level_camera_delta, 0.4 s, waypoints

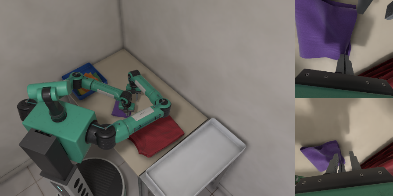R -106 1470 1134, -5 96 -29, 99 0 -16, 32. L -150 1516 1026, 0 100 0, 99 0 -16, 2. Base. Camera 1543, 0 79 61, 100 0 0

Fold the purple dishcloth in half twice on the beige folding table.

R500500500501500500500 L504502499500500499510 B500500500
